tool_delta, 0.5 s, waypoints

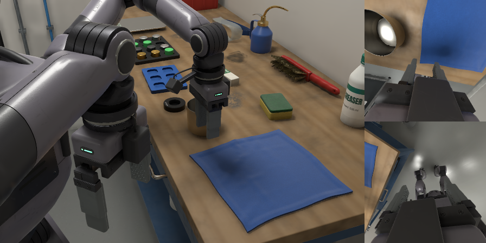R -91 376 412, 0 100 0, -45 0 -90, 94. L 50 500 772, 0 100 0, 39 0 -92, 44. Camera 1464, -1 53 85, 100 2 0

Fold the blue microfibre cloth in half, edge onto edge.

R500500500 L492499569
